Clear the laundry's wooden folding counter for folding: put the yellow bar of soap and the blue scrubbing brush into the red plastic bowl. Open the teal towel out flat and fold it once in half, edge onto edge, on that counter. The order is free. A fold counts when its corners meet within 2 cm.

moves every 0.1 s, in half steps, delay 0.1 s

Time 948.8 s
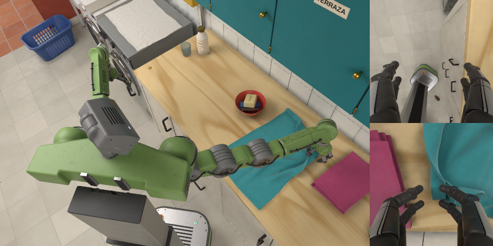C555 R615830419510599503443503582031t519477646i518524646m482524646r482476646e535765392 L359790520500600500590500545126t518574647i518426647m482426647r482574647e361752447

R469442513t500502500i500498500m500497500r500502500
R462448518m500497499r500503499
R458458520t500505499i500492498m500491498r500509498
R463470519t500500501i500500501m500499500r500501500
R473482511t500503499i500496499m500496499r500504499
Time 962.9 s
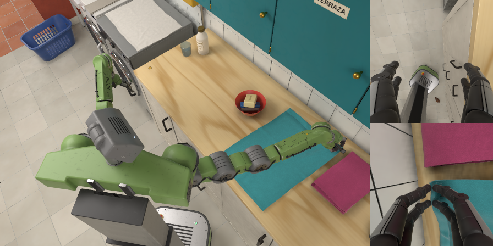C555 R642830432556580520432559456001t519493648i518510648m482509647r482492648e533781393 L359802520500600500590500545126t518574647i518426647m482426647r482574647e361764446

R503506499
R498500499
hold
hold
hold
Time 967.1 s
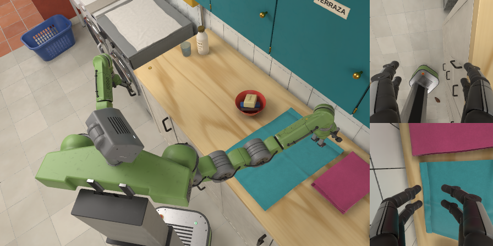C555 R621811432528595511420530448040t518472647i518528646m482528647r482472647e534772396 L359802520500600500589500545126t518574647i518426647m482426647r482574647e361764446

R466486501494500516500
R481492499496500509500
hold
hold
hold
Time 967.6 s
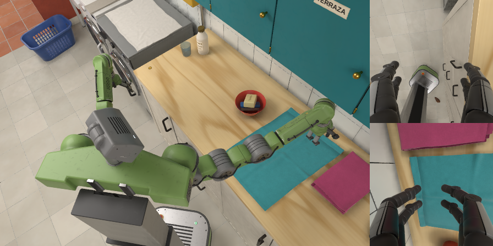C555 R615808432519598507417520447040t518472647i518528646m482528647r482472647e535767398 L359802520500600500590500545126t518574647i518426647m482426647r482574647e361764446

hold
hold
R496498495
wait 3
R496500502504508501500t500506500i500495500m500495500r500505500
R496502509507518500500i500490500r500510500
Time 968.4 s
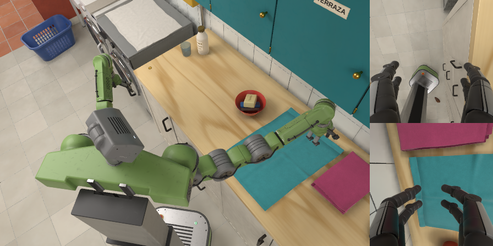C555 R615809432519598507417520447040t518472647i518528646m482528647r482472647e535767398 L359802520500600500589500545126t518574647i518426647m482426647r482574647e361764446

R496504514508526498500t500506500i500495500m500495500r500505500
R494506516511530498500t500505500i500495500m500495500r500505500
R496508517514532497500i500497500m500495500r500503500
R496506517514534497500t500503499i500496499m500496499r500505499
R495506518516534498500t500507498i500490497m500491497r500510497
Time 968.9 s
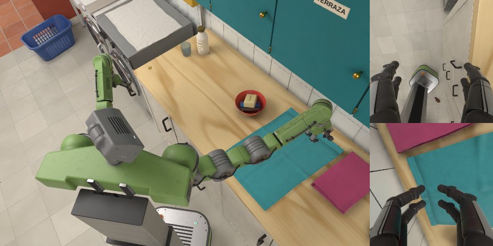C555 R615810436522597511408524469022t518481647i518520646m482521647r482480647e533771399 L359802520500600500590500545126t518574647i518426647m482426647r482574647e361764446

R495506518516534498500t500501500i500499500m500499500r500501500
R496508517514534500500t500498501i500502501r500498501
R498508518516534501500
R498506518516532501500
R496508517516532501500
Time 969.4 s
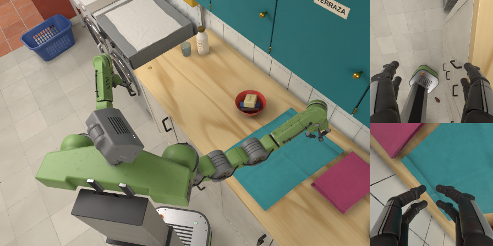C555 R615813441526595516404527500018t518483647i518517646m482518646r482484646e531776400 L359802520500600500589500545126t518574647i518426647m482426647r482574647e361764446

R496508517516534501500
R497512519517534499500
R500512522517532499500
R500514522517532499500
R501514520517532499500
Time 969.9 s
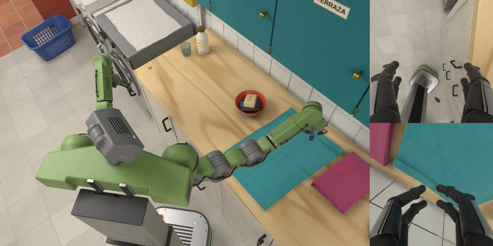C555 R615816447532592522409523536020t518482647i518518646m482518646r482483646e529781400 L359802520500600500590500545126t518574647i518426647m482426647r482574647e361764446

R501518520519532501500
R503516521519532501500
R500516522519532501500
R500516522519532501500
R500516522519530503500
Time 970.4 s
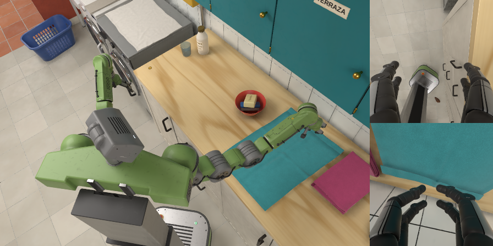C555 R617821453538589526424514564020t518482647i518518646m482518646r482483646e526785402 L359802520500600500590500545126t518574647i518426647m482426647r482574647e361764446

R502516518518528502500
R502514516516524501500
R499508512512518501500
R497504508509510501500
hold
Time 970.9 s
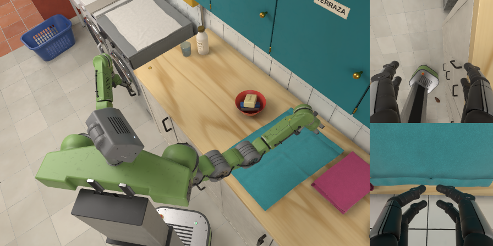C555 R618825458543585529441502581020t518482647i518518646m482518646r482483646e525788403 L359802520500600500590500545126t518574647i518426647m482426647r482574647e361764446

R498498499501502498500
hold
R497498498
R498500499
R506508502
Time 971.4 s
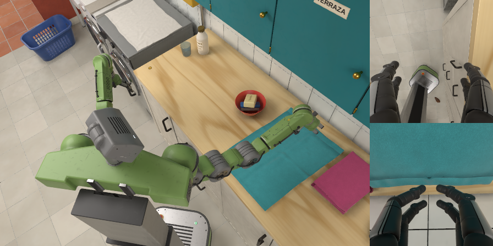C555 R618826459544585530443500582020t518482647i518518646m482518646r482483646e524788403 L359802520500600500589500545126t518574647i518426647m482426647r482574647e361764446

R514516504
R520526506
R522532507
R514532504
R506528502
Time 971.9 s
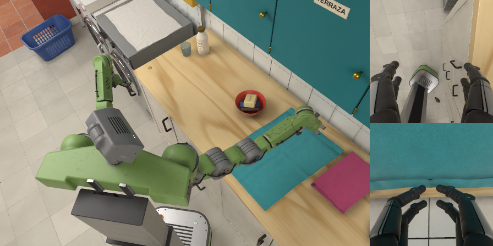C555 R622832461543585530443500582020t518482647i518518646m482518646r482483646e527783404 L359802520500600500590500545126t518574647i518426647m482426647r482574647e361764446

R500518500
R498510499
hold
hold
R497500498
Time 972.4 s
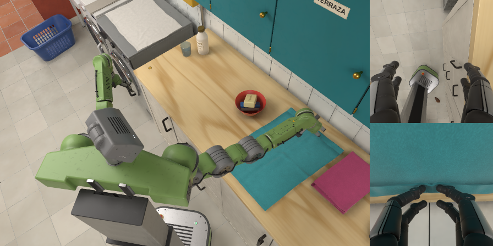C555 R623837461544585530443500582019t518482647i518518646m482518646r482483646e528781405 L359802520500600500589500545126t518574647i518426647m482426647r482574647e361764446

hold
Ri500501501
Rt500503499i500498500m500498500r500502500
Rt500506500i500496500m500495500r500504500
Rt500505500i500495500r500505500
Rt500505500m500495500r500505500
Rt500505500i500495500m500495500r500505500
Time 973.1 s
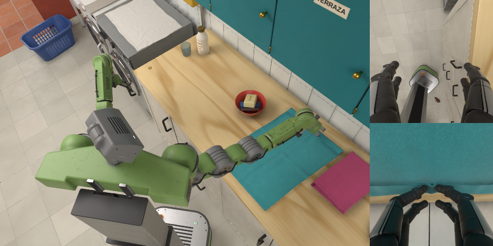C555 R623837461544585530443500582013t518486647i518515647m482515647r482486646e528781405 L359802520500600500589500545126t518574647i518426647m482426647r482574647e361764446

Rt500505500i500495500m500495500r500505500
Rt500505500i500495500m500495500r500505500
Rt500506500i500494500m500495500r500505500
Rt500507499i500493499m500495500r500505500
Rt500508499i500495499m500495500r500505500
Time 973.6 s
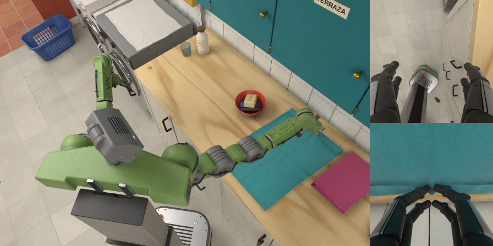C555 R623836461544585530443500582005t518491648i518512647m482508647r482492647e528781405 L359802520500600500589500545126t518574647i518426647m482426647r482574647e361764446

Rt500502498i500497498m500494499r500506499
Rt500505498i500494498m500496499r500504499
Rt500509497i500488496m500491496r500509496
Rt500512495i500484494m500487493r500513493
hold
Rr500512494
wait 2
R500488500498502496500
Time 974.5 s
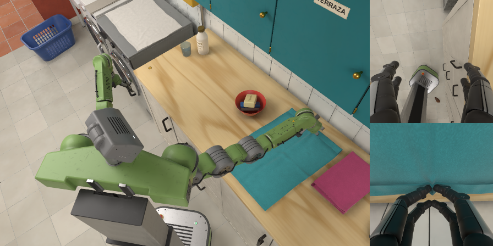C555 R623836461544585530443500582002t518494648i518512648m482506647r482495647e528781405 L359802520500600500589500545126t518574647i518426647m482426647r482574647e361764446

R504476505496502495500
R511466509494502491500
R517464514494502487500
R521472516497504486500
R522480517498504489500
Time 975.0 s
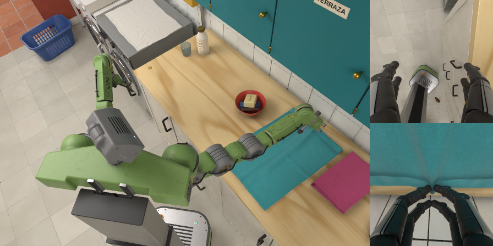C555 R626831463549583526445507583001t518494648i518511648m482506647r482495647e529777407 L359802520500600500590500545126t518574647i518426647m482426647r482574647e361764446

R517488511498502492500
R507492504e513424513
R497496498501500498500e509450508
R495492497
hold
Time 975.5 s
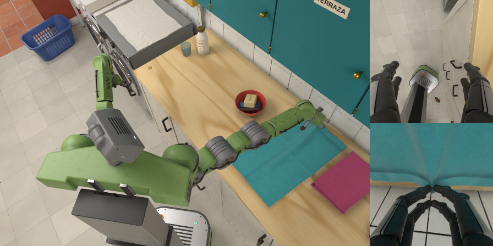C555 R631829466554580524447511584001t518494648i518511648m482506647r482495647e532760411 L359803520500600500590500545126t518574647i518426647m482426647r482574647e361764446

hold
hold
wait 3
Rt500508496i500487495m500490495r500510495
Rt500497498i500498497m500502498r500498498
Rt500484499i500511499m500516500r500483500
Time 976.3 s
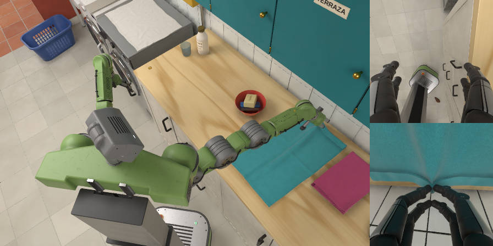C555 R631829466555580525447511584001t518494648i518511648m482506647r482495647e532760411 L359802520500600500589500545126t518574647i518426647m482426647r482574647e361764446

Rt500481499i500517499m500521500r500478500
Rt500483500i500517501
Rt500492500i500509500m500510500
hold
hold
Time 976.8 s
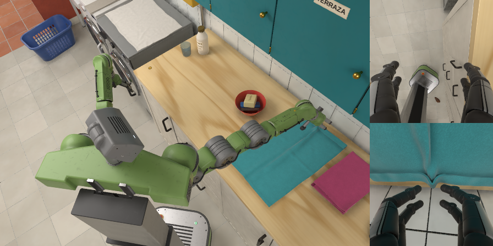C555 R631829466555580525447511584037t518473647i518526647m482525647r482474647e532760411 L359802520500600500589500545126t518574647i518426647m482426647r482574647e361764446

hold
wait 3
R495490497 L498492496
R495478497e499480502 L498480496e501482503
R495462497e499458502 L498464499e501466503
R493450496e501440503 L497454498e501456506
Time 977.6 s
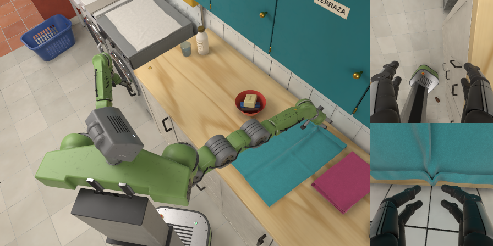C555 R631826467555580525447511584040t518472647i518528647m482528647r482472647e532758411 L359800520500600500589500545126t518574647i518426647m482426647r482574647e361763446

R492450494e501446503 L497454498e501456506
R493452496e496458502 L497454498e501456503
R495456497e496464502 L497456498e501458503
R495464497e497470501 L499464497e501466503
R495464497e499472502 L499468497e501470506
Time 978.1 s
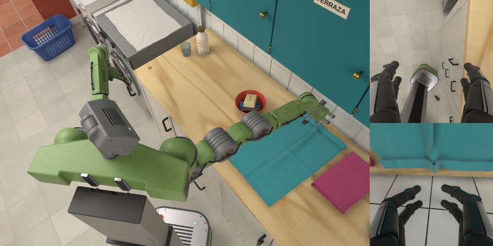C555 R631815466555580525447511584040t518472647i518528647m482528647r482472647e533744411 L359789520500600500590500545126t518574647i518426647m482426647r482574647e361751446

R495464497e497472501 L498468496e501470506
R495462497e499472502 L497468498e499468504
R493466496e499474502 L497468498e499470504
R495464497e496474502 L497466498e501468503
R495468497e497480501 L497472498e501472503
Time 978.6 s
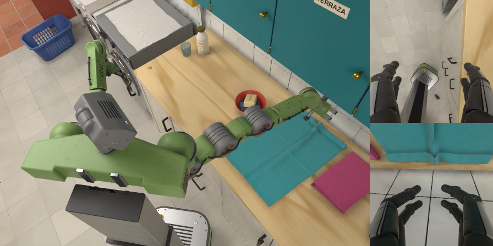C555 R631806466555580525447511584040t518472647i518528647m482528647r482472647e533735411 L359779520500600500590500545126t518574647i518426647m482426647r482574647e361743446

R495470497e496482502 L497474498e501472503
R495470497e496478502 L498472496e501472503
R493472496e497480501 L498474496e502478504
R493480496e494504498 L498484496e501484506
hold
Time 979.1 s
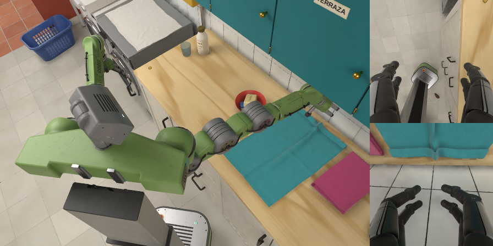C555 R631799466555580525447511584040t518472647i518528647m482528647r482472647e533728411 L359773520500600500590500545126t518574647i518426647m482426647r482574647e361735446

L497500498
hold
hold
R495496497
R488496489501500503500t500494500i500506500m500506500r500494500e485578490
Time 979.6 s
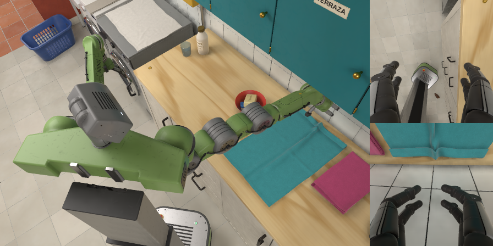C555 R631799466555580525447511584040t518472647i518528647m482528647r482472647e532729411 L359772520500600500589500545126t518574647i518426647m482426647r482574647e361734446

R473496479500498507500t500489500i500511500m500512500r500488500
R463500476499498509500t500484500i500516500m500516500r500484500
R463498476499498512500t500483500i500518500m500518500r500482500
R445498463497498519500t500483500i500518500m500518500r500482500
R422502448494498527500t500484500i500518500m500518500r500482500
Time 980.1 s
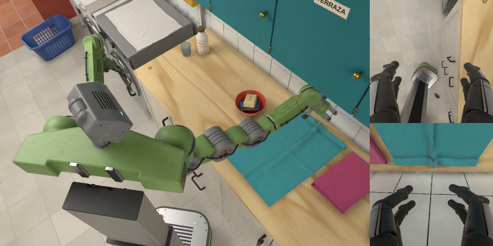C555 R624799462548584525445507583078t518452647i518547647m482547647r482453647e528749407 L359772520500600500590500545126t518574647i518426647m482426647r482574647e361734446

R410510440491498532500t500484500i500518500m500518500r500482500
R410514437487498534500t500489500i500513500
R410520437482500534500t500492499m500507499r500493499
R409524439479500532500
R410528440481500528500
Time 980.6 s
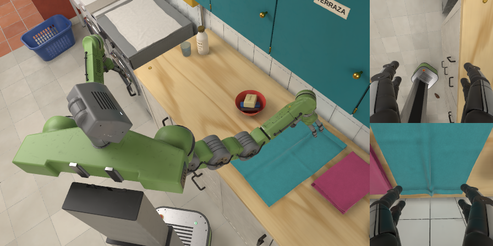C555 R603803448525595517443500582118t518433647i518568647m482567647r482433647e522764401 L359772520500600500589500545126t518574647i518426647m482426647r482574647e361734446

R411532443484500523500t501500500
R409536442487500520500t500501500
R409536442488500518500
R411538443490500515500
R414540445491500513500
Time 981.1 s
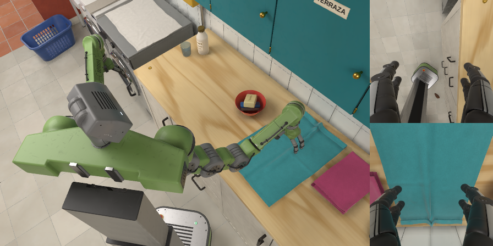C555 R577813431506600504443500582120t518432646i518568647m482568646r482432646e511777395 L359772520500600500590500545126t518574647i518426647m482426647r482574647e361734446

R417542447493500510500
R422542451
R424542452
R429542452496500502500
R435540457
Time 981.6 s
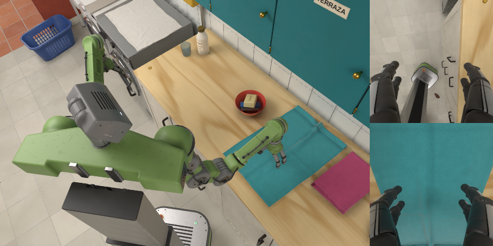C555 R558822419501600501443500582120t518432646i518568647m482568646r482432646e494789385 L359772520500600500590500545126t518574647i518426647m482426647r482574647e361734446

R443536462
R457526474
R472516481
R485508490
hold
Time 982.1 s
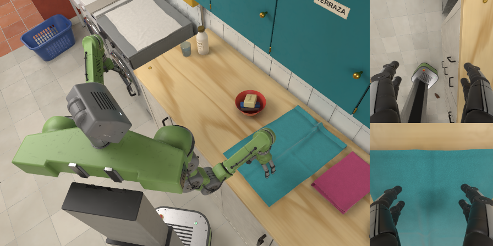C555 R545830411501600500444501583120t518432646i518568647m482568646r482432646e480795377 L359772520500600500590500545126t518574647i518426647m482426647r482574647e361734447

hold
hold
hold
R501500498
R503500499
hold
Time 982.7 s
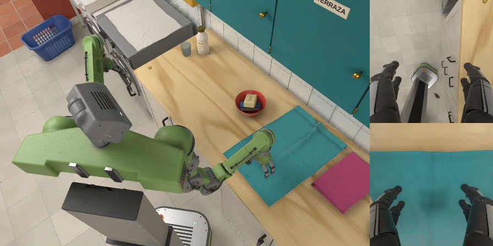C555 R544831411500600500443501582120t518432646i518568647m482568646r482432646e480795377 L359772520500600500590500545126t518574647i518426647m482426647r482574647e361734447

hold
hold
R495510497
R493520496
R493530496
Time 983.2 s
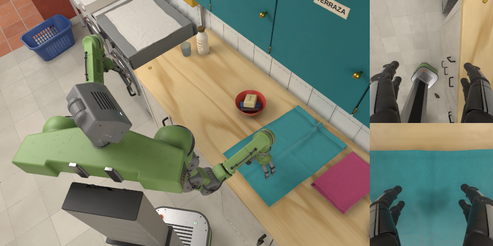C555 R544833410500600500443501582120t518432646i518568647m482568646r482432646e480796377 L359772520500600500590500545126t518574647i518426647m482426647r482574647e361734447

R494532494
R494526494
R495518497
R497508498
hold
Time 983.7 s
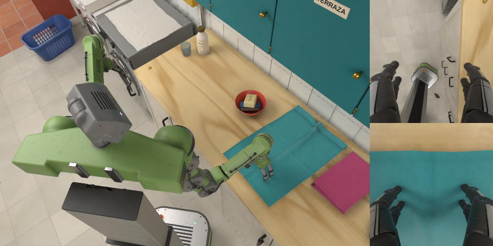C555 R543840410500600500444501583120t518432646i518568647m482568646r482432646e477797376 L359772520500600500590500545126t518574647i518426647m482426647r482574647e361734447

hold
hold
R490500493i500500499
R479500488
R468500483
R461498479
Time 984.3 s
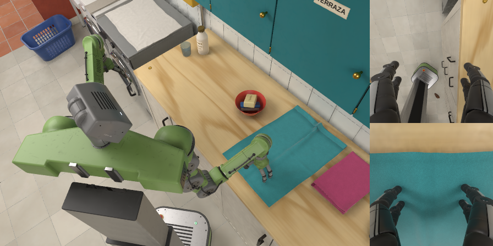C555 R541840409501600500443500582120t518432646i518568646m482568646r482432646e475798375 L359772520500600500590500545126t518574647i518426647m482426647r482574647e361734447

R458500477
R460500478
R463500480
R468500483
R477500487
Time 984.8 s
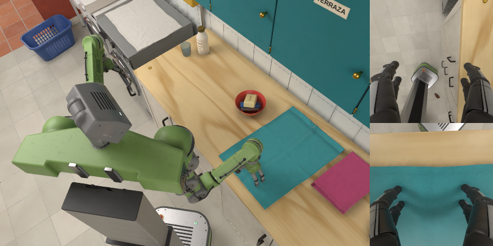C555 R531839404501600500444501583120t518432646i518568646m482568646r482432646e465799370 L359772520500600500589500545126t518574647i518426647m482426647r482574647e361734447

R487500491
hold
R498500496
hold
hold
R505486503502498501500
